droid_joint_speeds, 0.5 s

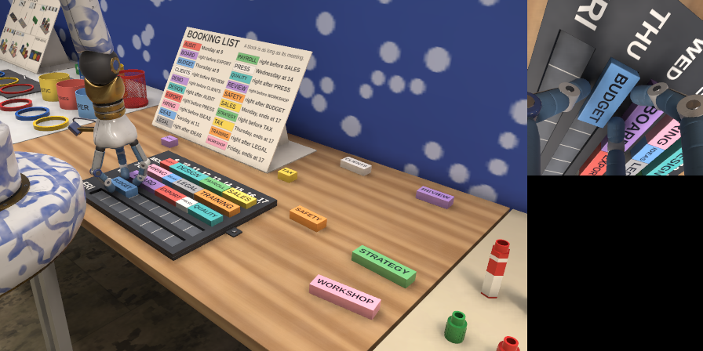R joints -29 37 -4 130 0 9 26, 388 142 34, 8 -1 -100, 100 1 8, 40, tips 0 -35 147, 20 14 145, -21 13 146. Torso joints 565. Base. Camera -108 -722 514, 66 61 -44, 68 -73 1

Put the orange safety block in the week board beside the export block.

[0.00, 0.00, 0.00, 0.00, 0.00, 0.00, 0.00, 0.66, 0.000, -0.017, 0.001, 0.002, -0.001, 0.002, -0.002, -0.001, 0.002, 0.000, 0.000, 0.000, 0.000]
